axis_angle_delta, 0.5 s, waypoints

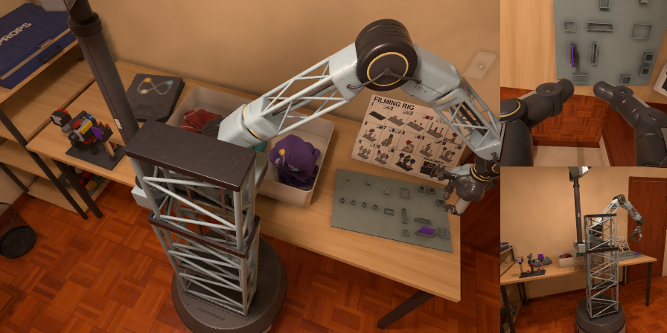R 268 -727 246, 9 3 -100, 99 13 9, 22, tips 0 -23 175, 30 124 157, 0 22 178, -30 125 157. Base. Camera -507 -310 1181, 57 22 -79, 36 -93 0

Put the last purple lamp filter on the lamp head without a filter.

position: -0.6 -1.5 -14.1; rotation: -0.98 -0.07 -0.16 0.8; gripper: 2.2; thumb: 0.0 0.0 0.0; index: 0.0 0.0 0.0; middle: 0.0 0.0 0.0; ring: 0.0 0.0 0.0
base: 0.0 0.0 0.0
